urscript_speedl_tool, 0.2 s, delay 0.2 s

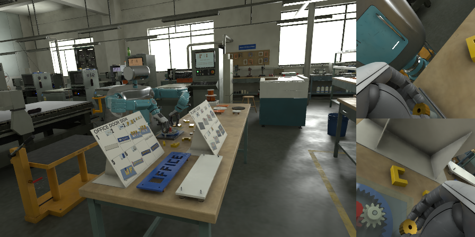R -122 454 1526, 5 100 5, 69 0 -72, 18, tips 15 29 124, 21 64 125, 4 61 124. L -53 452 1684, 2 100 -1, 84 -2 -54, 18, tips 15 -30 124, 21 -63 124, 4 -64 125. Base. Camera 518, -1 23 97, 100 6 0

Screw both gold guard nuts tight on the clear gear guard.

speedl(in_tool([0.002, 0.004, -0.004, -0.01, 0.00, -1.83]), a=5) # right
rq_move(191) # right
set_thumb([0.001, -0.013, 0.001]) # right
set_index([0.000, 0.013, 0.001]) # right
set_middle([0.000, 0.006, 0.000]) # right
speedl(in_tool([-0.003, -0.001, 0.001, -0.02, 0.01, -1.85]), a=5) # left
rq_move(191) # left
set_thumb([0.001, 0.014, 0.002]) # left
set_index([0.001, -0.015, 0.001]) # left
set_middle([0.000, -0.005, -0.001]) # left
set_base([0.000, 0.000, 0.00])
